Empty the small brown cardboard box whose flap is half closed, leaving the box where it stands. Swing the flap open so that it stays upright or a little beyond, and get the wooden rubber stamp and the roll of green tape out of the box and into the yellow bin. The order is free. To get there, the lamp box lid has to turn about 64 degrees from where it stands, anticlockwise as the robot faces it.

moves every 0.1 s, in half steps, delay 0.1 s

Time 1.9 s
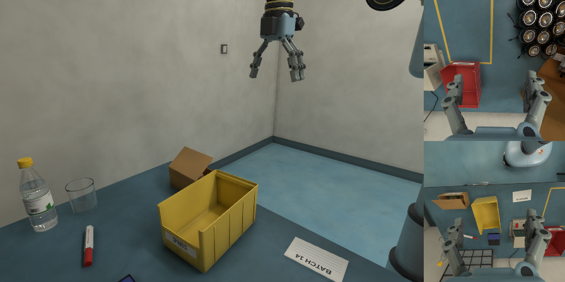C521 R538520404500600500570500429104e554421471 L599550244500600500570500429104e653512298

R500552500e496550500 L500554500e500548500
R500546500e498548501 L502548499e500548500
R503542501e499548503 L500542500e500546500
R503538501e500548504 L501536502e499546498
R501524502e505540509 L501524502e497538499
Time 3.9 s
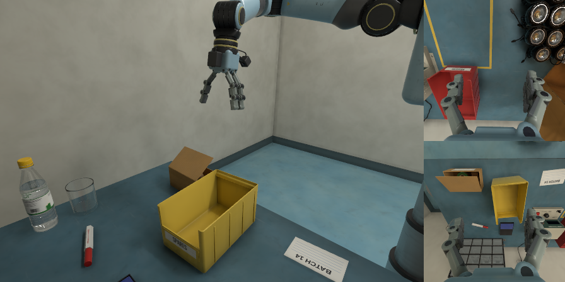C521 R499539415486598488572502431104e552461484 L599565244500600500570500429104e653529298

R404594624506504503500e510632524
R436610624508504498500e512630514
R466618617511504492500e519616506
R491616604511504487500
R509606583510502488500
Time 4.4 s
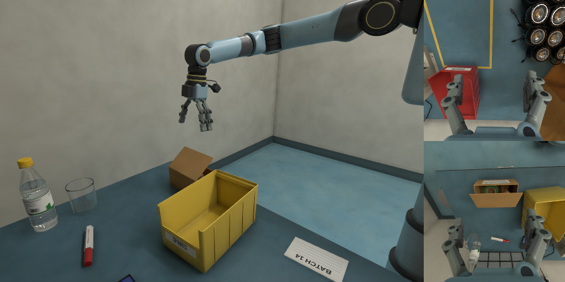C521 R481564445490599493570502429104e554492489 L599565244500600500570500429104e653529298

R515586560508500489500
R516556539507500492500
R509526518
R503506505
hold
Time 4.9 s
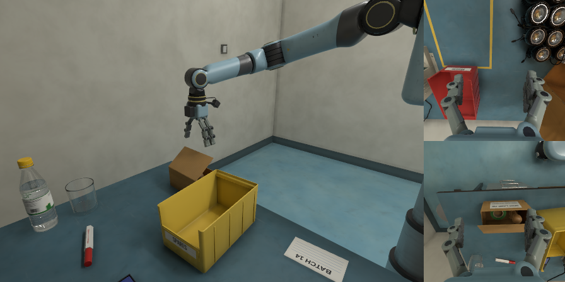C521 R484580456497600498570500429104e557506488 L599565244500600500570500429104e653529297

hold
R501500502500500500481
R503508501496500502500
R503520501494500505460
R502532499490500512464
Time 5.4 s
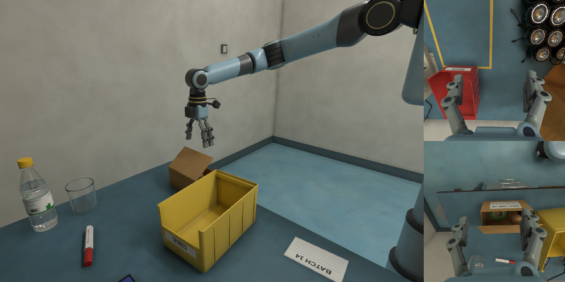C521 R484581456496600496570500429086e557506488 L599565244500600500570500429104e653529298

R501540497486500516500
R500542496483500515500
R498536496485500515500
R495526494488500511500
R494516492491500509500
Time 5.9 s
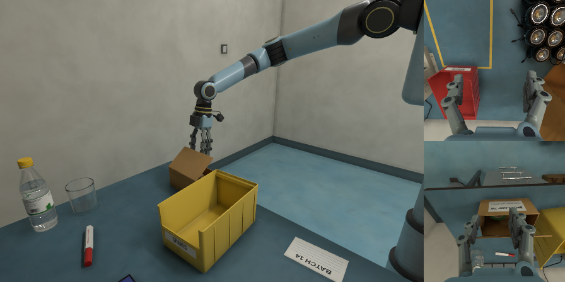C521 R484591455484598485570501429056e560503492 L599565244500600500570500429104e653529297

R496508493
R498502496
hold
hold
R496498497
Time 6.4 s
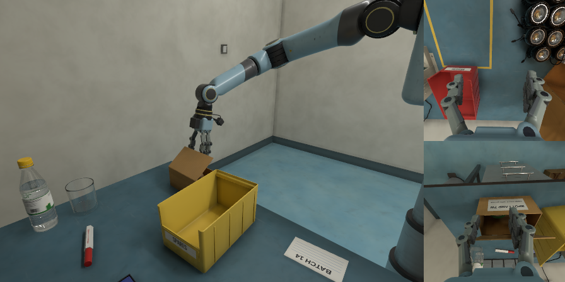C521 R483592454482597482570500429056e561505492 L599565244500600500570500429104e653529298

R494496492
R493490490
R492486493
R492480493
R494480492
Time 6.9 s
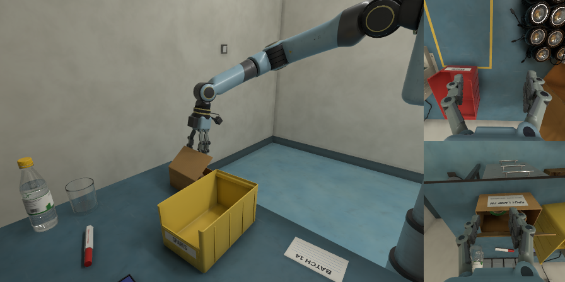C521 R481590452482597482570500429056e561507491 L599565244500600500570500429104e653529298

R494480492
R491482491
R490482489502500499500
R490482489
R490482489502500499500
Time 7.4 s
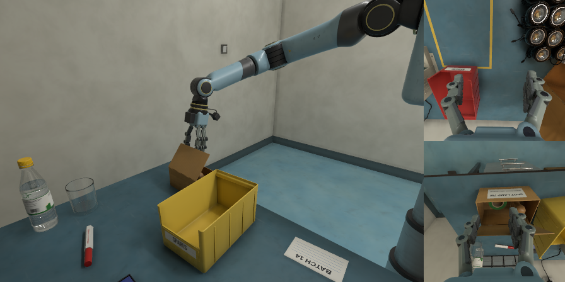C521 R479586450482597483570501429056e559507490 L599565244500600500570500429104e653529298

R490482489501500497500
R490484489503500496500
R488486490503500496500
R492492493
R498496496502500499500
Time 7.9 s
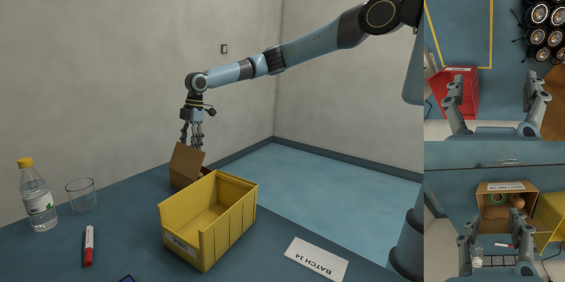C521 R476582448485598485570500429056e558511486 L599565244500600500570500429104e653529298

hold
hold
R496496497
R492492493502500499500
R490488489504500495500
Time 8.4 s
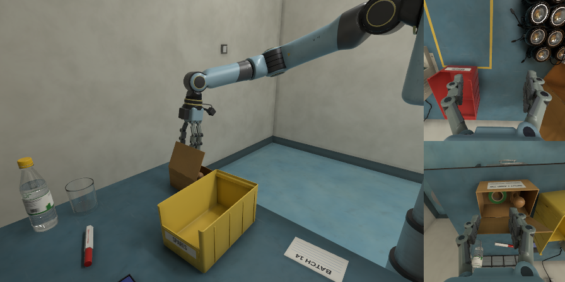C521 R475581447485598485570500429056e557512485 L599565244500600500570500429104e653529298

R489488488504500495500
R486490487504500495500
R485490485504500495500
R483492484506500495500
R483494484507500496500
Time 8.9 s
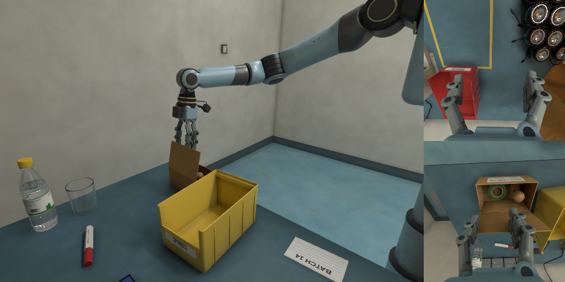C521 R472579444489599489570500429056e554518476 L599565244500600500570500429104e653529298

R484496481507500496500
R485496483504502495500
R485496483504502495500
R485498485505500497500
R488500486505500497500
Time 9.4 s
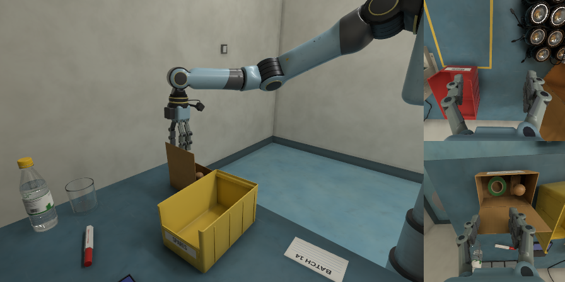C521 R468578440494600494570500428056e549521463 L599565244500600500570500429104e653529298

R489500488504500498500
R491498491504500498500
R495500494
R498498496502500499500
hold
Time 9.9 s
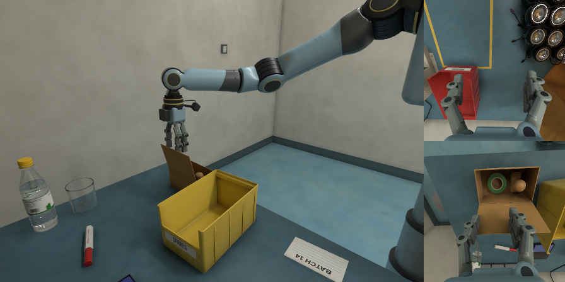C521 R465578437496600496570500429056e546521455 L599565244500600500570500429104e653529298

hold
R500500500
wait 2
R505498502500496500500
R511498503500492500500
R517500507502484499500
R521500510502478499486
